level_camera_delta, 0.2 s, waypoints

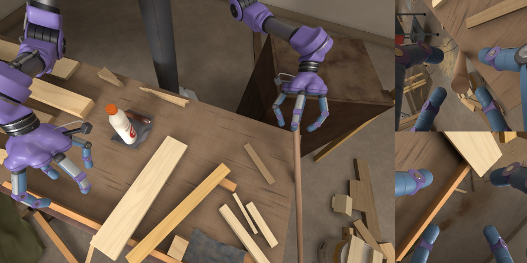R -342 527 94, 11 88 -46, -42 -37 -83, 110, tips 0 -65 179, 65 0 179, 0 65 179, -65 -1 179. L 374 586 310, -7 63 -77, -83 39 40, 72, tips 0 46 179, 46 0 179, 0 -46 179, -45 1 179. Camera 1500, 3 90 43, 100 -3 0

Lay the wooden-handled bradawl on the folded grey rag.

R500500500500500500501t500500500i500500500m500500500r500500499 L493478525500500500499t500499500i501500500m500500500r499500500
